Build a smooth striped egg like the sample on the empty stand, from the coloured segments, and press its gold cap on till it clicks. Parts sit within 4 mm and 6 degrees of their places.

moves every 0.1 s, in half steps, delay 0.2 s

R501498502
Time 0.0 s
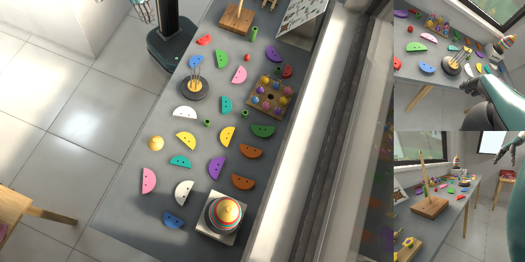C568 R455752492500600500564500423096t515488623i521606624m504606625r487607622l472604602e397767538

hold
Ri501500500r500489501l500498501
Ri502500500m501500500r500458494l502476507
Rm502500500r502436467l506446496
Rr503449447l507439468
Ri501500500r502476456l504462454
Rl502488463
Rl500500483
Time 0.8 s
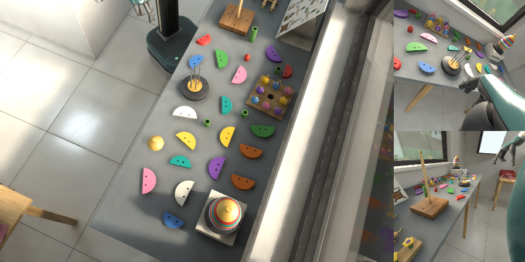C568 R455752491500600500564500423096t515488623i523606624m506606625r490540581l478542587e397767538

Rr500501495l501500494
R502496504r500500498
R502484504r500500498e501488502
R501466502r500500499e501470502
R501454502e500458500
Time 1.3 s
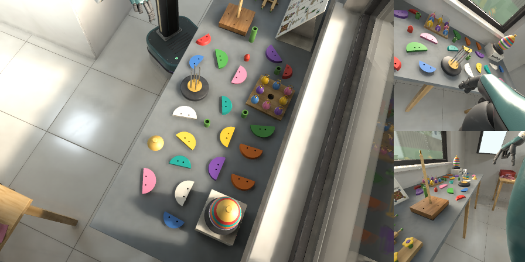C568 R455752492500600500564500423096t515488623i524605624m506606625r490540568l479539560e397767538

R502448504e498454496
R501454502r500500499e499458498
R501460502e501464502
R501464502e502466504
R502462504e502466504
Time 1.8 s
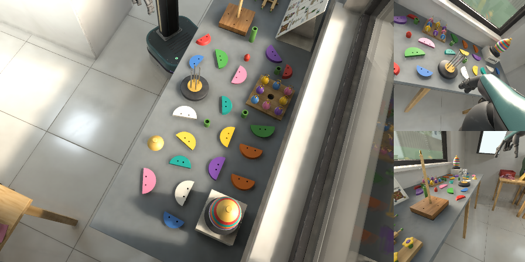C568 R455740492500600500564500423096t515488623i524605624m506606625r490540567l479539559e397756537

R503460503e501464502
R503458501e501462502
R501466502e501466506
R501480502e501482511
hold
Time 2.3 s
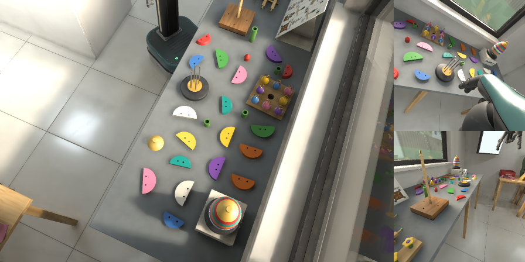C568 R455729491500600500564500423096t515488623i524605624m506606625r490540566l479539559e397745537

hold
hold
hold
hold
hold
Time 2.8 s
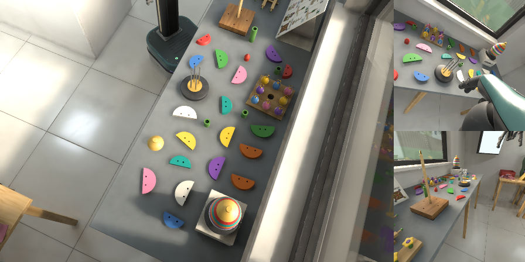C568 R455727491500600500564500423096t515488623i524605624m506606625r490540566l479539559e397742538

R502498504 B500498501
B501495503
B501491505
B502489506
B502486507
B502484508
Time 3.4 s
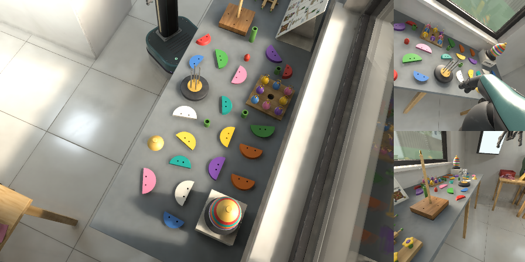C568 R455727490500600500565500424096t515488623i524605624m506606625r490540566l479539559e396742536

B502481510
B503479511
B504477513
B504475514
B504472515
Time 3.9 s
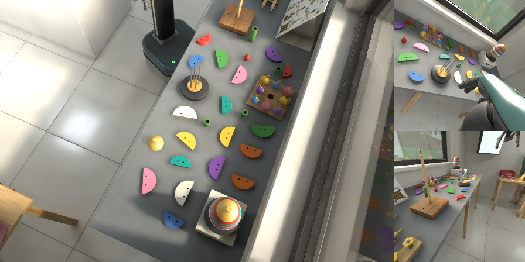C568 R452727482500600500567500426096t515488623i524605624m506606625r490540566l479539559e393742526

B505469516
B505467518
B505466519
B506464520
B507462521
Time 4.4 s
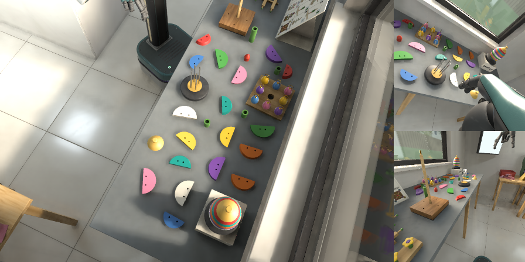C568 R450727466500600500572500431096t515488623i524605624m506606625r490540566l479539559e387742504

B507460522
B506458523
B506456523
B507455524
B508454525
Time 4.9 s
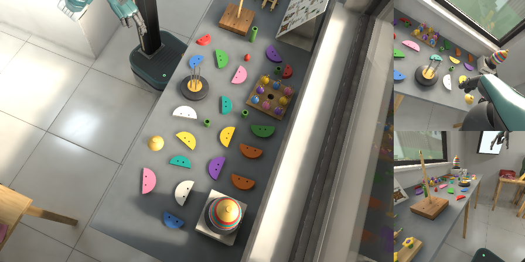C568 R449727447500600500578500437096t515488623i524605624m506606625r490540566l479539559e383742479

B508453526
B508452526
B508451526
B508450527
B508450527
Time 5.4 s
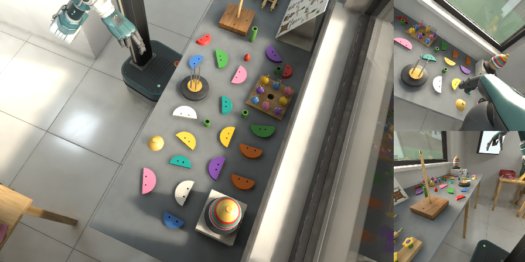C568 R449727427500600500583500444096t515488623i524605624m506606625r490540566l479539559e380742455

B508449528
B508449528
B509449528
B509449528
B508448528
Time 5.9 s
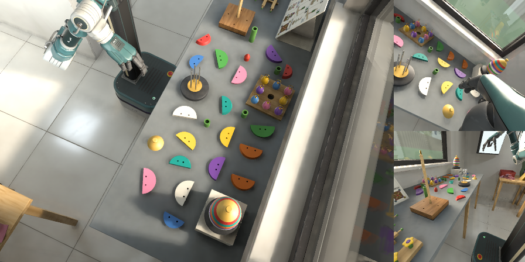C568 R451727402500600500588500453096t515488623i524605624m506606625r490540566l479539559e380742423

B508449528
B508449527
B508450527
B508451527
B508452527
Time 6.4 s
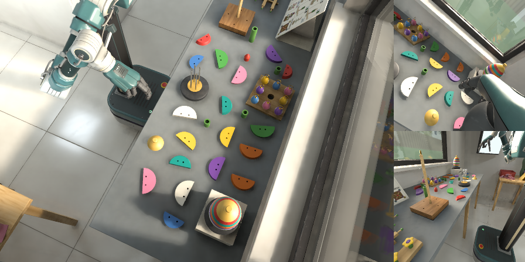C568 R456727378500600500593500463096t515488623i524605624m506606625r490540566l479539559e383742391

B508452526
B508453525
B508454524
B507456524
B506457523
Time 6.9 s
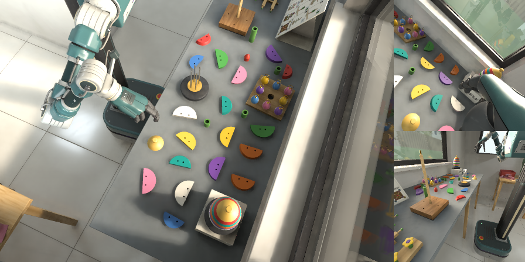C568 R463727355500600500596500472096t515488623i524605624m506606625r490540566l479539559e389742362

B506459522
B506460521
B506462521
B506464520
B506467518
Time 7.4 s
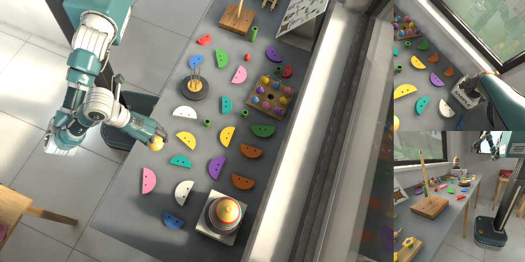C568 R471727336500600500598500481096t515488623i524605624m506606625r490540566l479539559e397742336

B505469517
B504470516
B504472515
B504475513
B503478512
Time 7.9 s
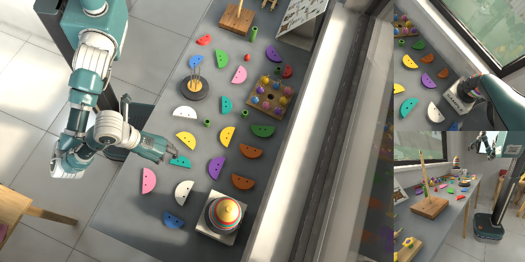C568 R479727322500600500599500487096t515488623i524605624m506606625r490540566l479539559e405742317

B503480511
B503482510
B502485508
B502488507
B501491505
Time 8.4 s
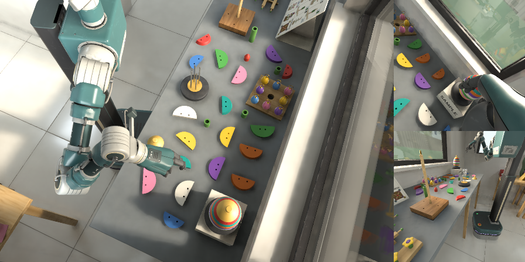C568 R484727312500600500600500492096t515488623i524605624m506606625r490540566l479539559e411742303

B501493504
B501495502
hold
hold
hold
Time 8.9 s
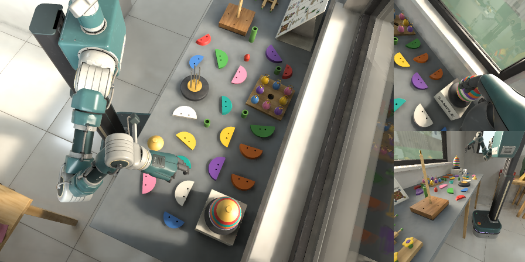C568 R486727309500600500600500494096t515488623i524605624m506606625r490540566l479539559e413742299

R498502501500506500500t500503501i500494501m500497500
R496508495500512500500t500508501i500489501m500492500e483504506
R493512494502516499500t500512501i500486501m500488500e470502507
R492516493502522499500t500511500i500489500m500488500e464500508
R493520490502530499500t500510500i500496500m500489500e460498509
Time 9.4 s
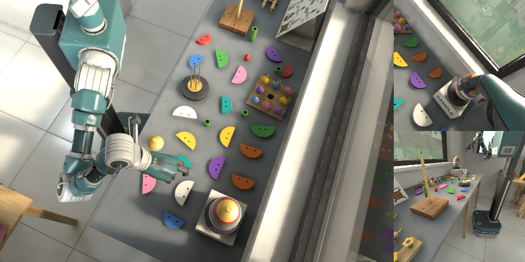C568 R486728309500600500599500489095t515491624i524599625m506603625r490540566l479539559e412742300

R492524488500534500500t500506500i500497500m500495500e459498512
R490526487500536500500i500499500m500499500e459498512
R490526487501536497500t500508500i500495500m500498500r500501498l500500499e466504513
R490526487502536499500t500502500i500500499m500499500r500500499l500501500
R492524486502536499500t500499500i500501500l500500501
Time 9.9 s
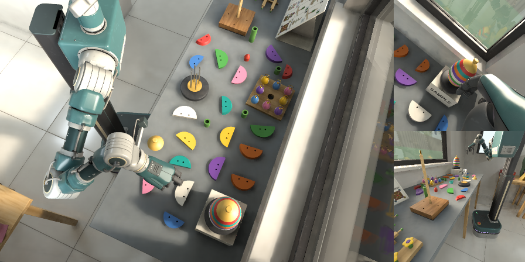C568 R484735305501600502591500459069t515505624i524588626m506590625r490540566l479539559e400742303

R492524486502536499500i500502500r500500501l500500501
R492526486500536500500t500498500
R491526489500536500500
R490526487501536497500
R492526486501536497500
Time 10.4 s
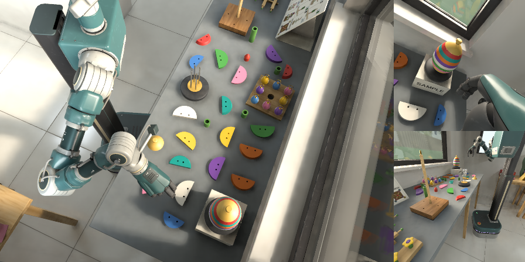C568 R481741301503600503574500433068t515506624i524588625m506588625r490540566l479539560e397743305

R492526486500536500500
R492524488500534500500e490496502
R492524488502534499500
R490526487501536497500
R490526487499536498500e490488498
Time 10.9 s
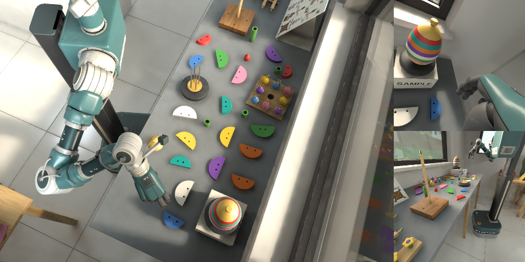C568 R479748296505600503548500412068t515506624i524588625m506588625r490540566l478539560e395744306

R492526488500536500500e489472490
R492526488500536500500e496480491
R492526486499536498500e503494497
R492524486499536498500e505500498
R490524487499536498500e509500496
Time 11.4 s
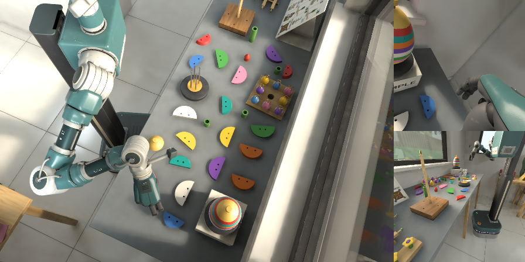C568 R477756292507600501515500401068t515506624i524588625m506588625r490540566l478539560e394741305

R491526489499536498500e509500496
R492526486499536498500e507486490
R493526485501536497500e504470485
R498534486502536499500e510470482
R504544485500534500500e519478485
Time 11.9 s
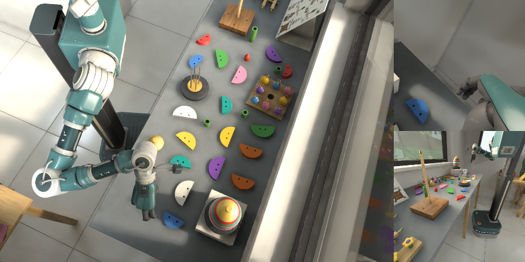C568 R474764287510600498477500403068t515506624i524588625m506588625r490540566l478539560e396737302

R518560481499528498500e527486483
R532574479499520498500e536488482
R541580479500510500500e544486480
R544578482e548480480
R538568487e544480482
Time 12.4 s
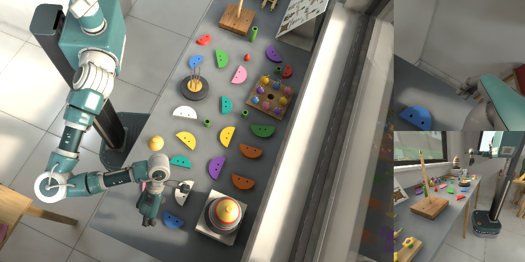C568 R477778282510599496454501411068t515506624i524588625m506588625r490540566l478539560e402734298

R531554490
R523540492
R516528493499500498500
R507514497
hold
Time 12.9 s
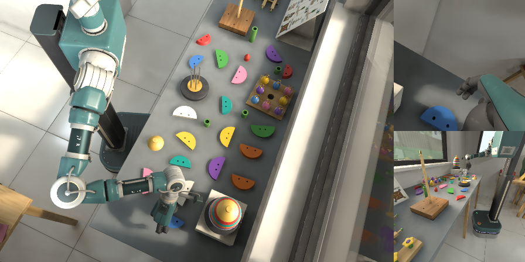C568 R488796277509599495453500412068t515506624i524588625m506588625r490540566l478539560e416728293

R499498503
hold
hold
R499502503
R498506505498500501500
R498508505
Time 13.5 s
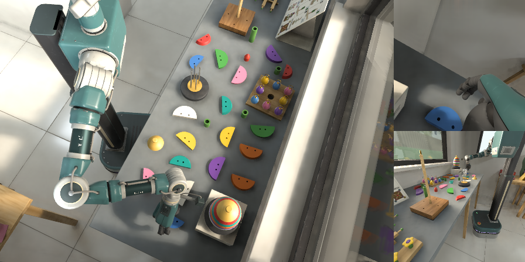C568 R488797277510599495453500412068t515506624i524588625m506588625r490540566l478539560e416728293

R499508503498500501500
R497510503498500501500
R497510503496500502500
R497510503
R497510503498500501500
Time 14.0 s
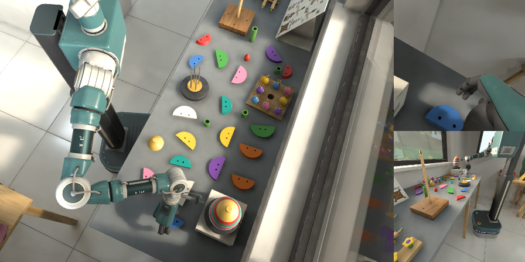C568 R488800278509599493453498412068t515506624i524588625m506588625r490540566l478539560e417729293

R497510503
R497510503
R499510503
R499510503
R499510503
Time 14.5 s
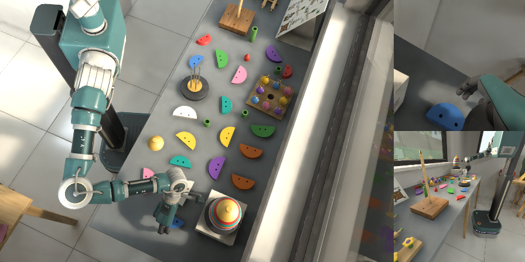C568 R488803278508599492453497412068t515506624i524588625m506588625r490540566l478539560e418731294

R500510500
R498510501
R499510503
R499510503
R499508503
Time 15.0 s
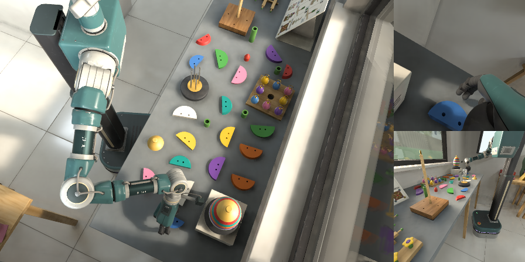C568 R488806278508599492453497412068t515506624i524588625m506588625r490540566l478539560e418733295

R499508503
R499506503
R498506501
R498506501
R499504503
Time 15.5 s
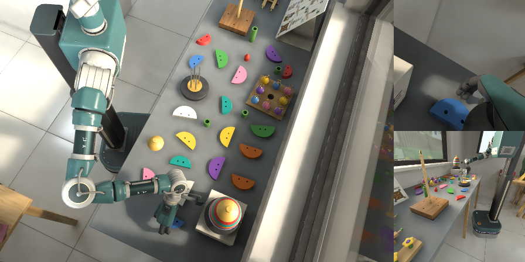C568 R488809278508599492453497412068t515506624i524588625m506588625r490540566l478539560e418735295

R499502503
hold
R499502503
hold
R498498501
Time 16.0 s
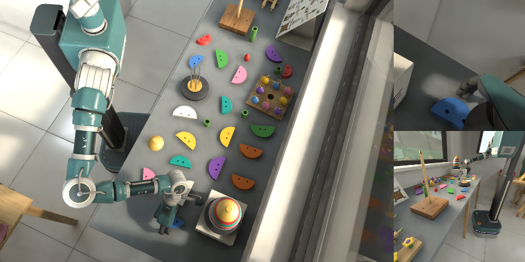C568 R488810278508599492453497412067t515506624i524588625m506588625r490540566l478539560e418737296

R498498501
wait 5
R499500503
hold
R498502501
hold
hold
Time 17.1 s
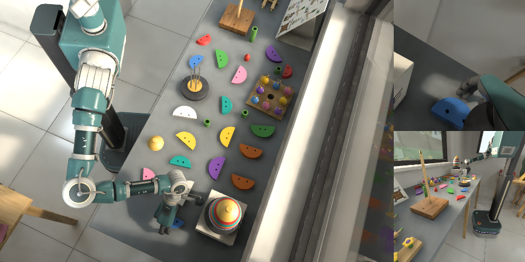C568 R488810278508599492453497412067t515506624i524588625m506588625r490540566l478539560e418737296

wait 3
R497500503t500499500
hold
hold
R499502503
hold
hold
R498502501500500500500
R498500501502500499500
R498500501504498498500
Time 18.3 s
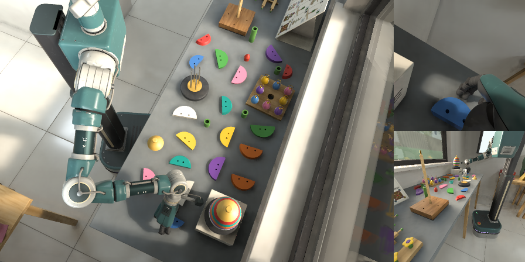C568 R488810278508599492453497412067t515506624i524588625m506588625r490540566l478539560e418737296

R498500501504498498500m501500500
hold
hold
Rt500501500
hold
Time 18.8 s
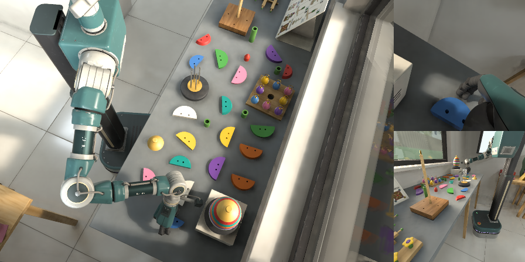C568 R488810278509599495453500412068t515506624i524588625m506588625r490540566l478539560e417735295

Rt500503500i500497500m500497501
Rt500505500i500495500m500495500
Rt500505500i500495500
Rt500505500i500495500m500495500
Rt500505500i500495500m500495500
Rt500504500i500495500
Rt500504500i500495500m500495500
Rt500504500i500495500m500495500
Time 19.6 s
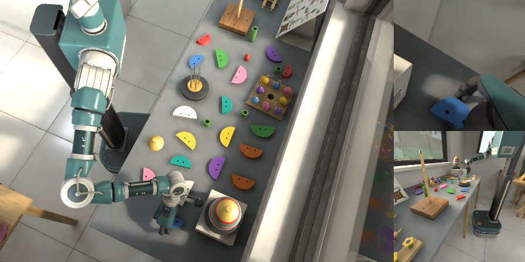C568 R488810277509599495453500411055t515512624i524581625m506583625r490540566l478539560e417735295

Rt500504500i500495500
Rt500504500i500495500m500495500
Rt500504500i500495500m500496500
Rt500504500i500495500m500496500
Rt500498500i500495500m500496501
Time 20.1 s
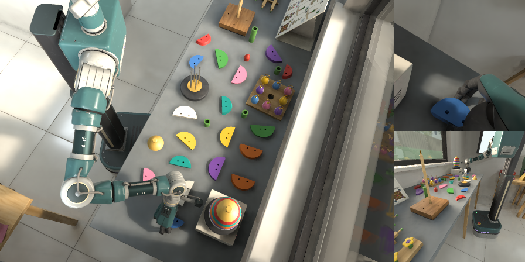C568 R488810278509599495454500411042t515518624i524573625m507577625r490540566l478539560e417735295

Ri500495500m500496501
Ri500500499m500496501
Ri500501500m500495500
Ri500502500m500494500
Rt500501500i500507501m499504500
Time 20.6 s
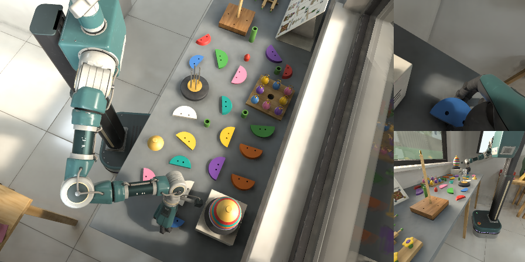C568 R488810277509599495454500411039t515517624i524567625m507574626r490540566l478539560e417735295

R500500504500502500500t500495500i500512500m499513500
R500498504496502502500t500493500i500513500m499518499
R499498503495500502500m500516499
R501496502496500502500m500507500
R499496503496500502500t500499500m500498501
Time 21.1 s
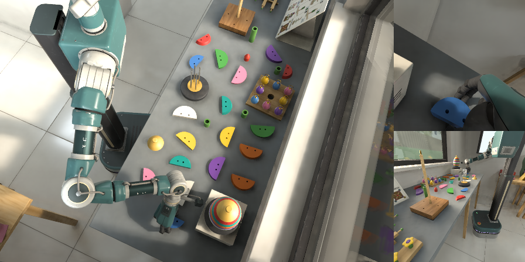C568 R488810278508599493453498412056t515512624i524581626m506585625r490540566l478539560e418736296

R499496503495500502500m500495501
hold
hold
hold
hold
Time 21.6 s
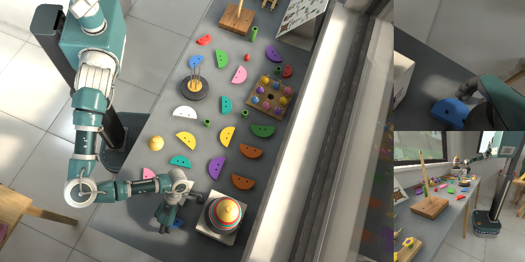C568 R488809278506599490453494412059t515510624i524583626m506585626r490540566l478539560e419737296

hold
R497498503
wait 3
Rt500505500i500495500m500495500
hold
Ri500495500m500495500
Rt500504500i500495500m500495500
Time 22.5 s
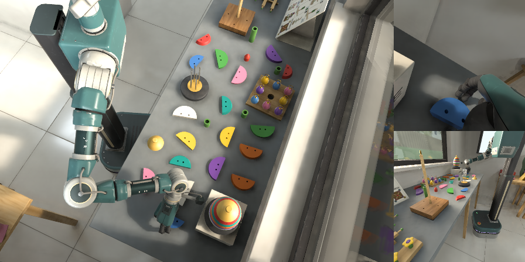C568 R488809278506599490453494412057t515511624i524583626m506583626r490540566l478539560e419737296

Rt500504500i500495500m500495500
Rt500504500i500495500m500495500
Rt500504500i500494500m500495500
Rt500499500i500499500m500494500
Rm500497500
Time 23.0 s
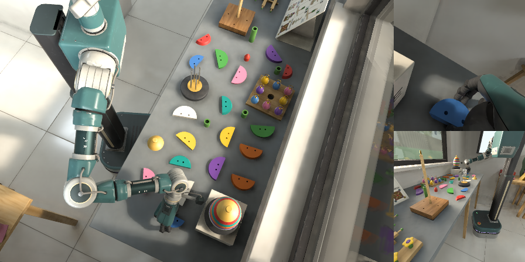C568 R488809278506599490453494412042t515517624i524575626m506575626r490540566l478539560e419737296

Rt500506499i500496499m500498499r500500499l500500499
Rt501513498i499493499m500496498r500500497l501500497
Rt501516497i499491498m500494497
Rr500500497
Rt500509498i500494499m500495499r500500497l501500497
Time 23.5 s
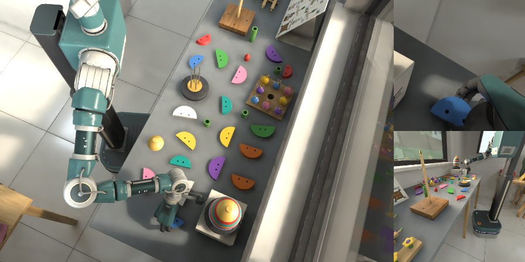C568 R488809278506599490453494412030t515524624i523569625m506569624r490540564l479539558e419737296

Ri500496500
Rt500504500i500496500m500497501r500500497
Rt500505500i500496500m500496500r500500497l500500498
Rt500506499m500496500l500500498
Rt500503499i500499500m500498499r500500499l500500499
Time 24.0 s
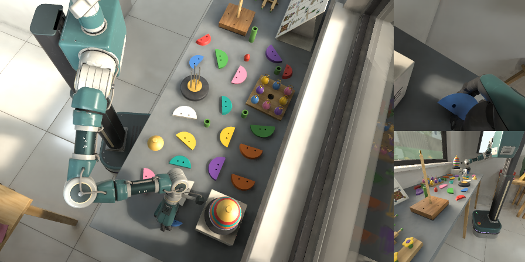C568 R488809278506599490453494412013t516534622i523561624m506563623r490540561l479539555e419737296

Rt500500499i500501500m500501499r500500501l500500501
Rt500499500i500503500m500502500
Rt500498500i500503500m500503500
Rt500497500i500504500m500503500r500500501
Rt500497500i500504500m500503500
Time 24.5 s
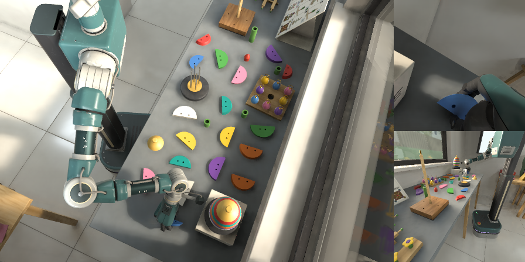C568 R488809278506599490453494412014t516533622i523561624m506564624r490540560l479539554e419737296

Rt500496500i500505500m500504500l501500501
Rt500495501i500505501m500504501r500500502l501500502
Rt499494501i500505501m500504501r500501503l500500503
Rt499494501i500504501m500503501r500501503l500500503
Rt499495501i500503500r499500503
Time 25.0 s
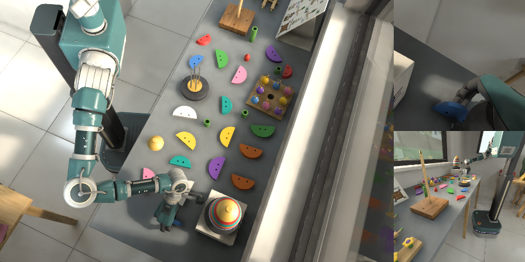C568 R488809278506599490453494412024t516529623i523567624m506568624r491540561l479539555e419737296

Rt500497501m500502500l500500502
Rr500500502
Rm500501500
Rt500499500
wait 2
Rt500495500i500506500m500506500
